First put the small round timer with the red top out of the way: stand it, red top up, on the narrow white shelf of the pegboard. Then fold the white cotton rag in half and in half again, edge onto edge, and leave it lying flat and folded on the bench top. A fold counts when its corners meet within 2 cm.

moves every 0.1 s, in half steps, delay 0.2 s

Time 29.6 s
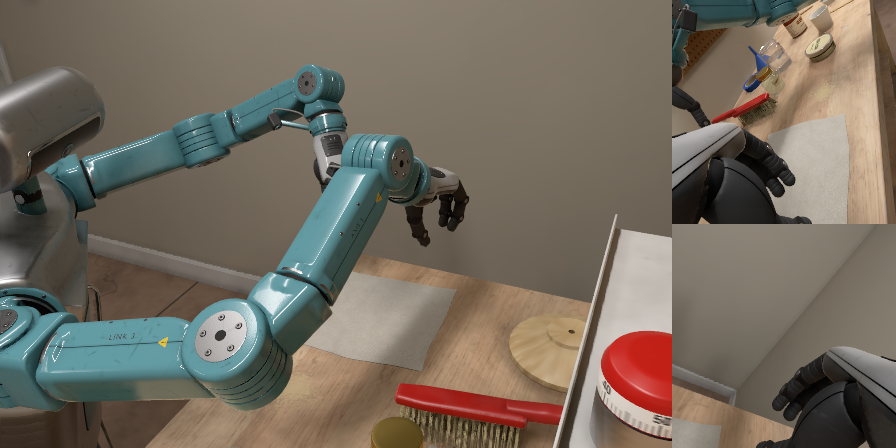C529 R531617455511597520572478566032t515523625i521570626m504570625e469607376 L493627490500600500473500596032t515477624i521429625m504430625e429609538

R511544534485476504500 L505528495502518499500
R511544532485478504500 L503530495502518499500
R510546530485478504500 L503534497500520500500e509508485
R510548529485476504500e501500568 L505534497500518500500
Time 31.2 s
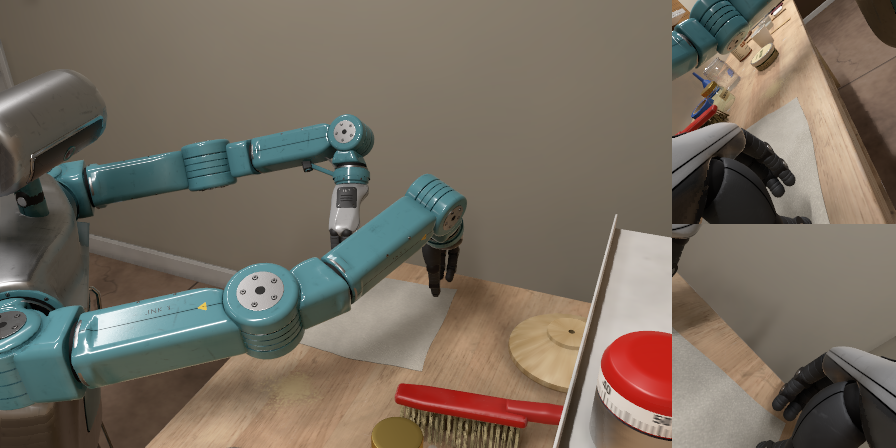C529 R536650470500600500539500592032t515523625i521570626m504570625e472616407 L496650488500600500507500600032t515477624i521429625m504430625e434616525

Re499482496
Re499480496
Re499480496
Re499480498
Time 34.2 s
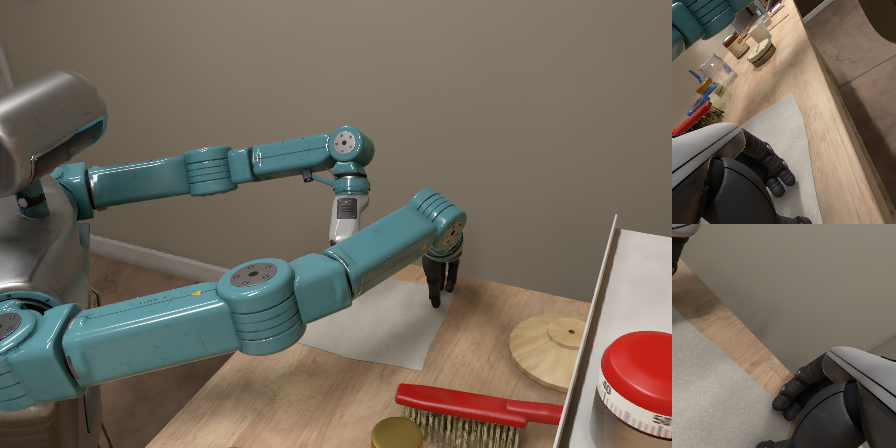C529 R536654469500600500539500592032t515523625i521570626m504570625e472611403 L496654486500600500507500600032t515477624i521429625m504430625e434620526

Ri501501499 L502510501m500499500
hold
L502508501
Rt501500499
hold
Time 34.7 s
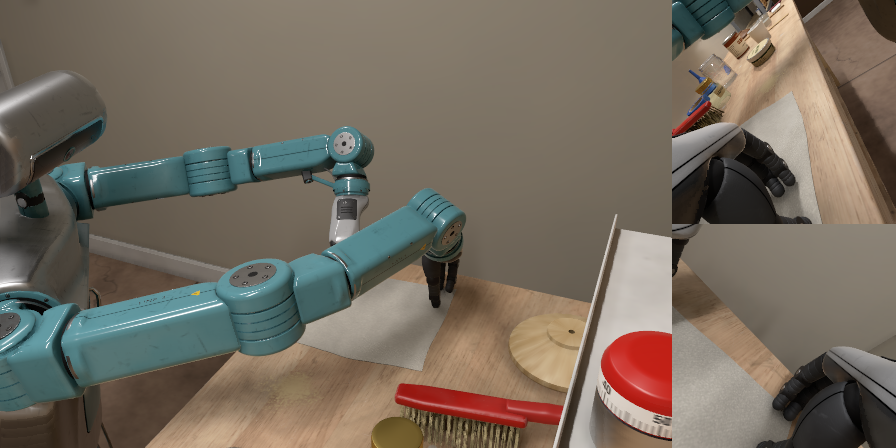C529 R536654469500600500539500592032t515523625i522571625m504570625e472611403 L496654487501600500507500600032t515477624i521429625m504430625e434620526

Ri499500501 Li500501501
Ri499502501
Rt500505500i500499500m500499500
Rt501510499i500496499m500497499
Rt501511498i500494499m500496499 L501508502
Rt500507499
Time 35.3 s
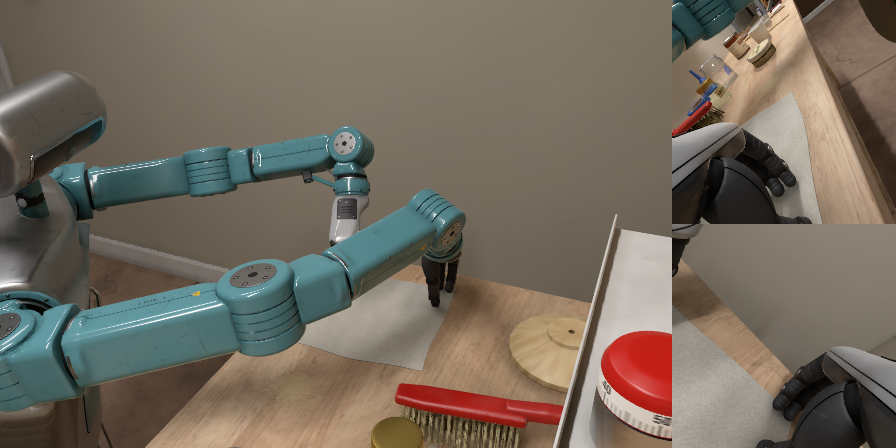C529 R536654469500600500539500592029t515525624i521570625m504570625e472611402 L496654486500600499507501600032t515477624i521430626m504429625e434620526

Rt500501500i500498500m500498500 Li500500499
Rt499497501i500501501
Rm500500501
Rt500497501m500500501 Lt500501501i500499500
Rt500498501
hold
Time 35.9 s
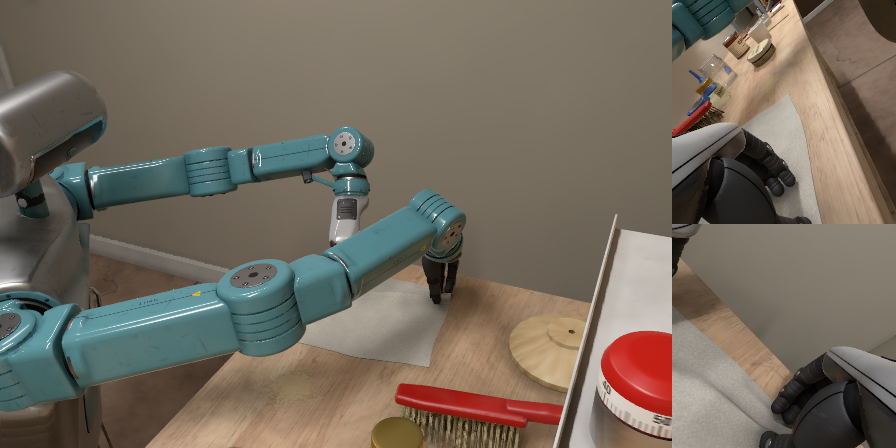C529 R536655469500600500539500592020t516531623i521566625m504566625e472611402 L496654486501600500507500600032t515477624i521430625m504429625e434620526

Rt500501500i500499500m500498500 Lt500496500i500503500m500504500
Rt500507498i500496499m500496499 Lt500495499i500504500m500505500
Rt501512497i500492498m500495499 Lm500505500
R502510499 L502508499t500497499i500500501m500501500
Rt500505499i500496500 Lt501485496i500508498m500503499
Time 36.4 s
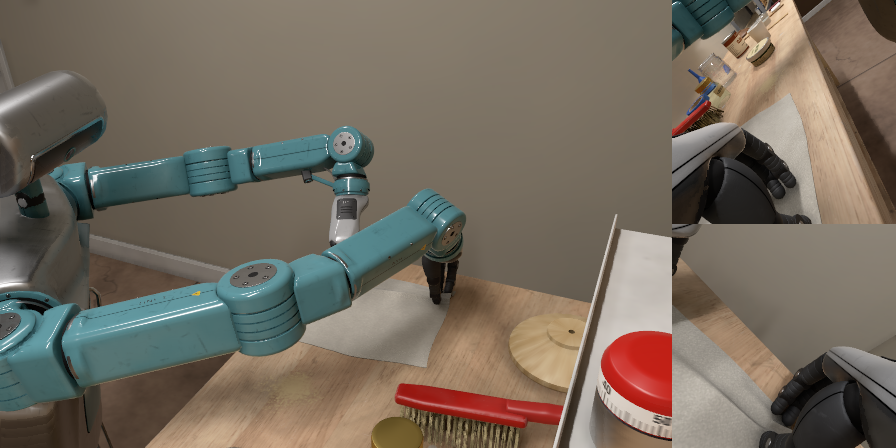C529 R536655469500600500539500592014t516534623i521563624m504563624e472611402 L496654487501600500507500600027t515474624i521432625m504433625e434620526

Rt500499501i500500501 Lt503474491i499515495m500507497
Rt499496502i500502501m500500501 Lt503474491i499517494m500508497
Rt499495502 Lt502487495i500509497
R499510498i500503501 L500504500t501495499i500504499m500502500
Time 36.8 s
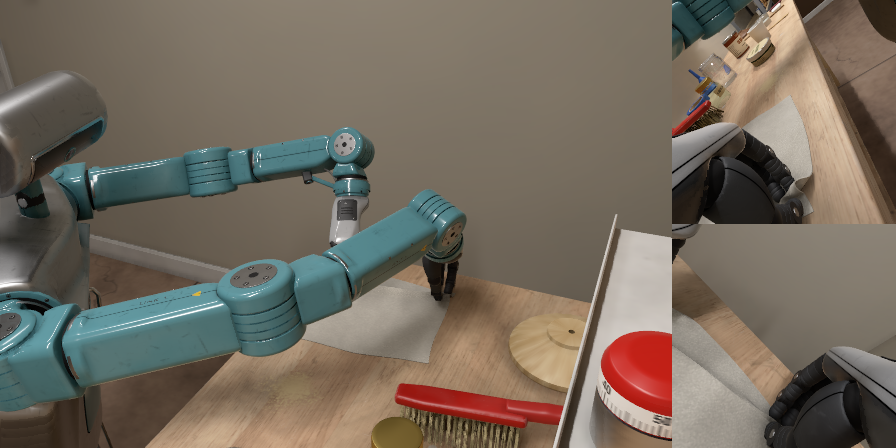C529 R536655469500600500539500592004t516540622i521558624m504560624e472611403 L496655486500600500507500600001t516456619i521442622m504439623e434620526

Rt500496501m500500501 L500506500t500499500i500502500m500500501
L500508500t500503502i500500501m500499502
R502510499t500496501i500503501 Lt500504502i500499501
Lt500505502
Rt500497501m500501501 Lt500505502i500497502
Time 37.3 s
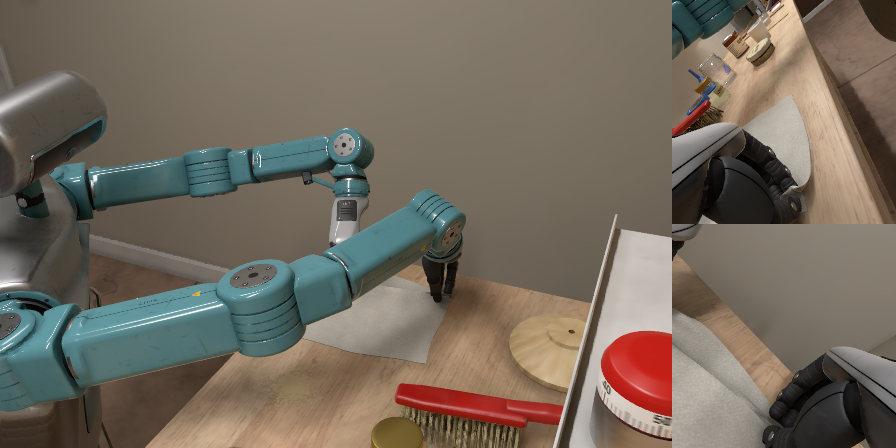C529 R536655469501600500539500592008t516537623i521560624m504560624e472611402 L496655486501600500507500600001t516457621i521442623m504441623e434620526

Lm500498502
Rt500497501 Lt499505502i500496502
hold
L502510501
Li501497501
hold
Rt500499500i500500501 Lt500501500i500499500m500499500
R502510499t500506498i500496499m500498499 L502510501t500497500i500501500m500501500
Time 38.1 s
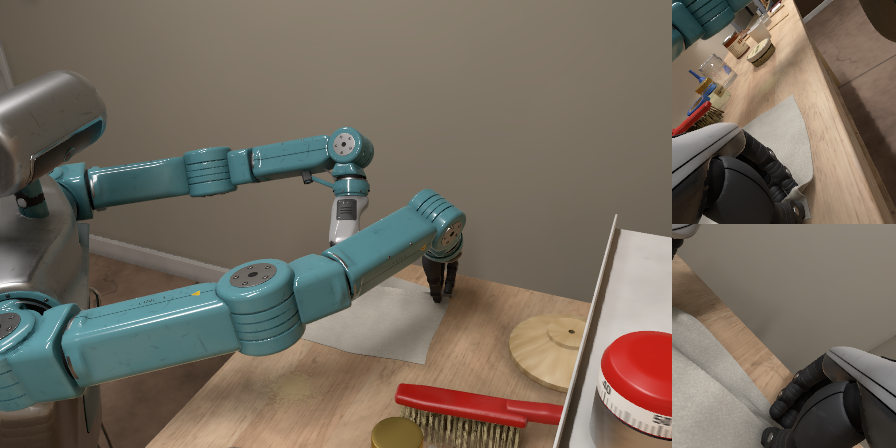C529 R536655469500600500539500592009t516536623i521561624m504560625e472611403 L496655486501600500507500600006t515462623i521442624m504441624e434620526

Rt501513496i500492498m500496499 L502508501t500497499
Rt501515495i500491497m500495498 Lt500495499i500502500
Lt500498499
Rt501507497 Lt500501500i500500501
Rt501505499i500496499m500498500 Lt500502501
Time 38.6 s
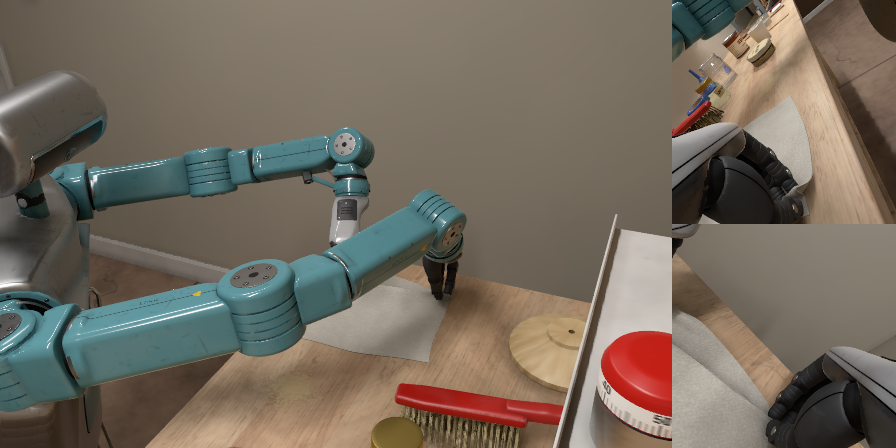C529 R536655469500600500539500592000t516543621i521556624m504556623e472611403 L496655486500600500507500600001t515459622i521443624m504442624e434620526

Rt500503499i500497499m500499500 Lt500503501i500498500
Rt500501500i500498500 Li500498500m500499501
Rt500499500i500499500 Lt500502501
Rt500497502i500500501m500500501
Rt500502499i500498499m500499500 Lt500498500i500501500m500501500
Rt501514494i499490496m500495498 Lt502486495i500509497m500505498
Rt503527487i499482492m500491496 Lt503475488i499516493m500509496
R499510498t504528485i499481491m500490496 Lt504470484i499520491m500510496
Lm501509496
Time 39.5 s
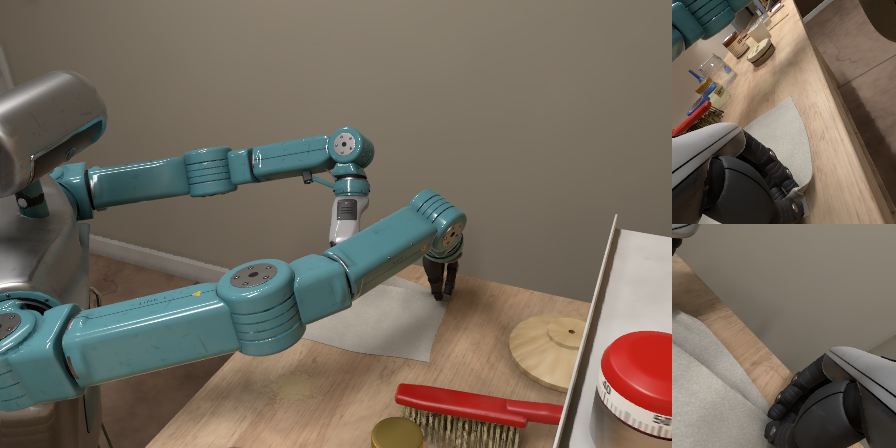C529 R536655469500600500539500592000t516542622i521556624m504555624e472611403 L496655486501600500507500600000t515459623i521444624m504444624e434620526

Rt504528485m501491496 Lt505470484
Rt505528485i500481491 Li502521490
Rt506528485 Li502521490m500509495
Ri500480490m501490495 Lt506469483
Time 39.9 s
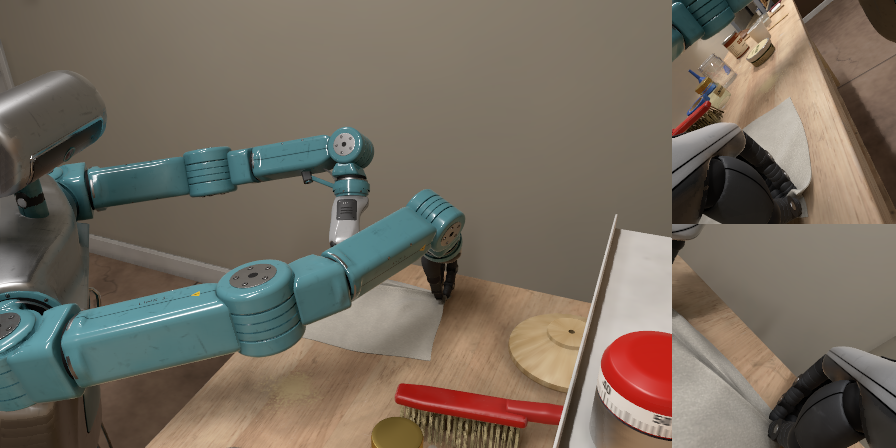C529 R535655469500600500539500592000t513544622i518555623m503553624e472611402 L496655486500600500507500600000t514458623i518444624m505446624e434620526

R502510499i498480491
Lm500509496
Rt504528484
Rt505529484i499479490m501490495 Li499522490
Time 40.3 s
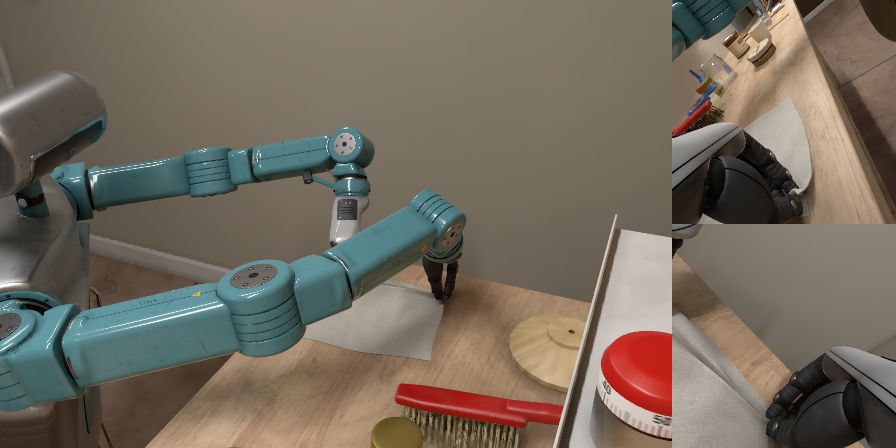C529 R536655469500600500539500592000t516544622i522555624m504553624e472611402 L496655486501600500507500600000t515458623i520444624m504446623e434620526

hold
R503508497 L500506500
R501504498 L498502501t504468483m501508496
R499500496 L498496499m501508496
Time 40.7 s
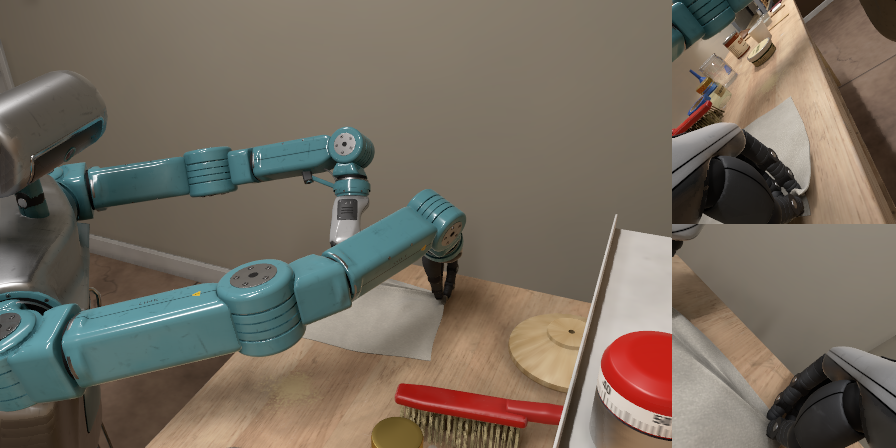C529 R536655469500600500539500592000t515544622i521554624m504553624e472611403 L496655486501600499507500600000t516458623i522444624m504448623e434620526

R498492492m501489495 L497488495m501509496
R499484490500500500500 L498480492i497522489
R497478488t505530484 L497478490t504468482
R497478488502500499500 L497478488502502499500
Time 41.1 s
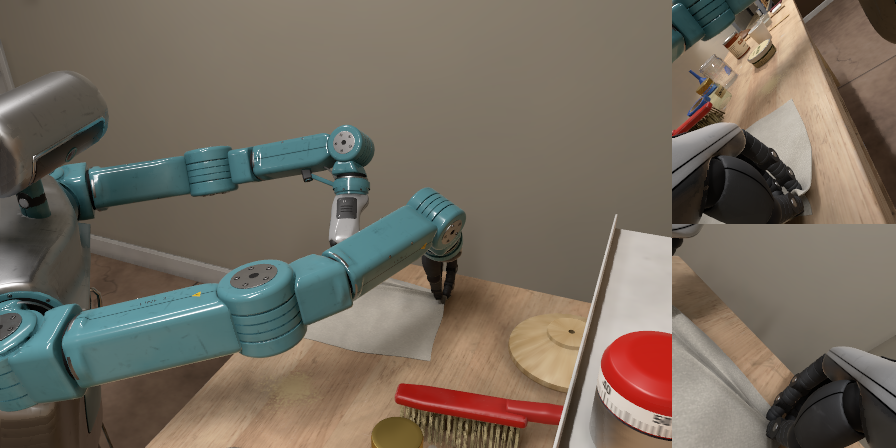C529 R535653468500600500539500592000t515544622i521554624m504552624e472610401 L495653486500600500507500600000t516457623i523444625m504447624e434620526

R496480486504500499500t505531483i498479489 L494478485506504498500i498523489e499476490
R496482485506500498500 L494478483506506498500
R494482485506500498500 L494480483506506498500
R494484485506500498500 L494486483506506498500e500482492
